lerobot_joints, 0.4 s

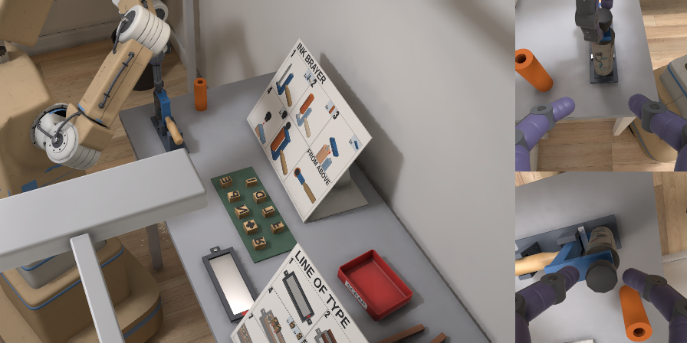R joints 135 0 -115 84 -70 43 119, 405 -88 154, 0 0 -100, 60 80 -1, 37, tips 0 -27 146, 0 26 147. L joints 125 12 -141 71 13 63 -174, 455 31 176, -25 -66 -71, -94 35 0, 46, tips 0 32 146, 0 -31 147. Torso joints 379. Base. Camera -356 -1225 1266, 49 47 -74, 72 -69 4
{"right_j1.pos": 134.7, "right_j2.pos": 0.3, "right_j3.pos": -115.4, "right_j4.pos": 84.3, "right_j5.pos": -69.9, "right_j6.pos": 43.2, "right_j7.pos": 118.9, "right_grip.pos": 29, "right_thumb_x.pos": 0.0, "right_thumb_y.pos": -27.1, "right_thumb_z.pos": 145.9, "right_index_x.pos": 0.0, "right_index_y.pos": 26.5, "right_index_z.pos": 146.7, "left_j1.pos": 125.1, "left_j2.pos": 12.1, "left_j3.pos": -140.9, "left_j4.pos": 71.4, "left_j5.pos": 13.0, "left_j6.pos": 63.2, "left_j7.pos": -173.6, "left_grip.pos": 36, "left_thumb_x.pos": 0.0, "left_thumb_y.pos": 31.8, "left_thumb_z.pos": 146.1, "left_index_x.pos": 0.0, "left_index_y.pos": -30.7, "left_index_z.pos": 146.8, "t1.pos": 379.4, "forward.pos": 0.0, "left.pos": 0.0, "turn_left.pos": 0.0}

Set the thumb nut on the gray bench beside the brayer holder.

{"right_j1.pos": 134.7, "right_j2.pos": 0.3, "right_j3.pos": -115.4, "right_j4.pos": 84.3, "right_j5.pos": -69.9, "right_j6.pos": 43.2, "right_j7.pos": 118.9, "right_grip.pos": 21, "right_thumb_x.pos": 0.0, "right_thumb_y.pos": -22.1, "right_thumb_z.pos": 145.9, "right_index_x.pos": 0.0, "right_index_y.pos": 21.5, "right_index_z.pos": 146.7, "left_j1.pos": 125.1, "left_j2.pos": 12.2, "left_j3.pos": -140.8, "left_j4.pos": 71.4, "left_j5.pos": 12.9, "left_j6.pos": 63.2, "left_j7.pos": -173.6, "left_grip.pos": 37, "left_thumb_x.pos": 0.0, "left_thumb_y.pos": 32.0, "left_thumb_z.pos": 146.2, "left_index_x.pos": 0.0, "left_index_y.pos": -31.1, "left_index_z.pos": 146.9, "t1.pos": 379.4, "forward.pos": 0.1, "left.pos": -0.1, "turn_left.pos": 0.0}
